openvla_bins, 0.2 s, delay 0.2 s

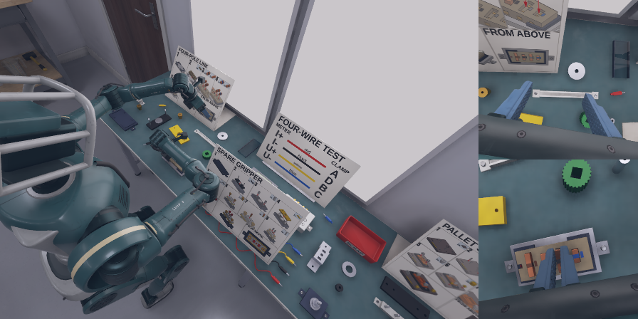R -284 -10 1083, 14 34 93, 73 60 -33, 9. L -177 -238 1095, 27 33 91, 61 67 -42, 77. Base. Camera 953, 9 -58 -81

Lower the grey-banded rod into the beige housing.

128 130 131 128 128 128 1 128 128 128 128 128 128 179 128 128 128
